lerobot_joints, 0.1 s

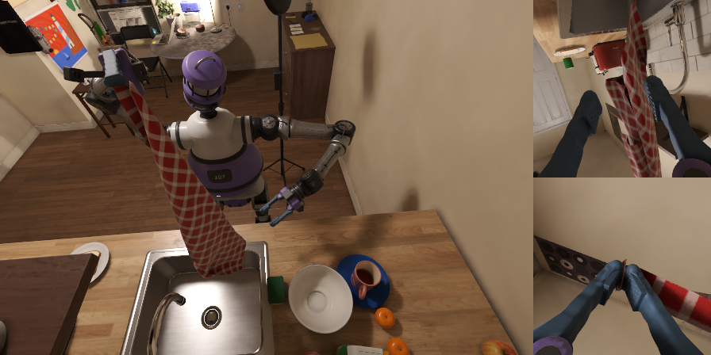R joints 157 5 -114 55 -99 29 152, 554 11 812, 89 36 28, 26 10 -96, 1. L joints 65 82 -65 122 133 -29 -48, 473 226 220, 48 -82 -30, 86 50 0, 50. Torso joints 263. Camera 925 241 1004, -63 -1 -78, 6 100 -6
{"right_j1.pos": 156.9, "right_j2.pos": 5.4, "right_j3.pos": -114.0, "right_j4.pos": 54.8, "right_j5.pos": -99.1, "right_j6.pos": 29.0, "right_j7.pos": 151.8, "right_grip.pos": 1, "left_j1.pos": 65.5, "left_j2.pos": 82.0, "left_j3.pos": -65.0, "left_j4.pos": 121.8, "left_j5.pos": 132.5, "left_j6.pos": -28.8, "left_j7.pos": -47.6, "left_grip.pos": 50, "t1.pos": 263.3}

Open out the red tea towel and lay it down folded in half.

{"right_j1.pos": 156.9, "right_j2.pos": 5.4, "right_j3.pos": -114.0, "right_j4.pos": 54.8, "right_j5.pos": -99.3, "right_j6.pos": 29.0, "right_j7.pos": 152.1, "right_grip.pos": 0, "left_j1.pos": 65.5, "left_j2.pos": 82.0, "left_j3.pos": -65.0, "left_j4.pos": 121.8, "left_j5.pos": 132.5, "left_j6.pos": -28.8, "left_j7.pos": -47.6, "left_grip.pos": 50, "t1.pos": 263.4}
